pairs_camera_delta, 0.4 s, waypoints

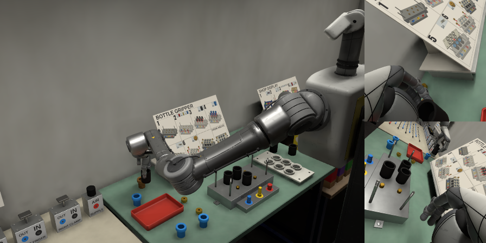R 429 95 1809, 1 91 42, -96 12 -24, 56, tips 13 14 134, 26 86 136, 7 87 136, -11 44 71. L -165 227 1579, -1 91 42, -1 42 -91, 35, tips 14 -23 134, 26 -75 136, 6 -74 135, -11 -46 61. Base. Camera 1016, -1 -91 -42

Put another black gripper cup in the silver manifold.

R: position x=+48 y=-11 z=+89 rotation rx=+0.4 ry=+3.9 rz=+1.8 grip=+1 thumb thumb_x=+0 thumb_y=+0 thumb_z=+0 index index_x=+0 index_y=+0 index_z=+0 ring ring_x=+0 ring_y=+0 ring_z=+0 | L: position x=+78 y=-25 z=-26 rotation rx=+0.2 ry=+16.7 rz=+7.0 grip=-15 thumb thumb_x=+1 thumb_y=-21 thumb_z=-5 index index_x=-1 index_y=+11 index_z=-3 middle middle_x=+0 middle_y=+9 middle_z=-3 ring ring_x=+0 ring_y=+0 ring_z=-1 | base forward=+0 left=+0 turn_left=+0.0
